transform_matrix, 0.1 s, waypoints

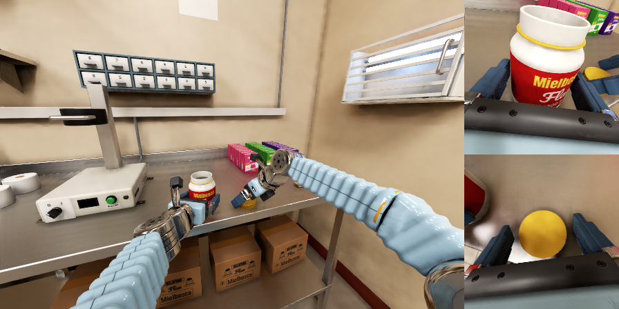R 512 -240 901, 60 28 -75, 42 -91 0, 94. L 524 -87 926, 85 -50 -18, -51 -86 0, 94. Camera 60 -32 1205, 91 -31 -28, -33 -94 0
right matrix: 0.681 0.422 0.598 0.512 0.319 -0.906 0.277 -0.240 0.659 0.002 -0.752 0.901; gripper: 0.094
left matrix: 0.149 -0.508 0.848 0.524 -0.093 -0.861 -0.499 -0.087 0.984 -0.004 -0.176 0.926; gripper: 0.094

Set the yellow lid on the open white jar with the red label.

right matrix: 0.682 0.425 0.596 0.512 0.319 -0.905 0.281 -0.239 0.659 -0.002 -0.752 0.901
left matrix: 0.149 -0.509 0.848 0.525 -0.092 -0.861 -0.500 -0.088 0.985 -0.003 -0.175 0.926
